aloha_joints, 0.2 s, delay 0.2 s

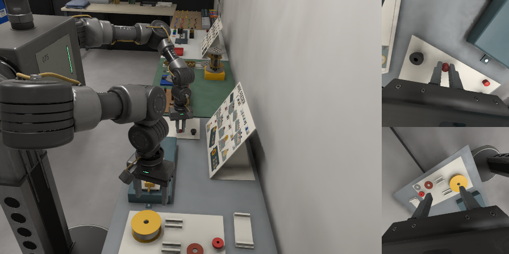R joints 112 41 -119 113 -70 10 -96, 485 -301 1113, 0 0 -100, -97 24 0, 66. L joints 83 42 -122 92 -54 -6 69, 494 360 893, 0 0 -100, -94 -35 0, 17. Torso joints 884. Camera 613 -855 1705, -5 84 -54, 100 8 4
[1.453, 0.739, -2.128, 1.600, -0.934, -0.106, 1.205, 0.15, 1.955, 0.712, -2.081, 1.979, -1.228, 0.168, -1.673, 0.60, 0.884]

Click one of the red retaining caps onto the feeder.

[1.606, 0.777, -2.105, 1.788, -1.066, -0.081, 1.338, 0.00, 1.961, 0.713, -2.079, 1.981, -1.232, 0.173, -1.672, 0.60, 0.881]
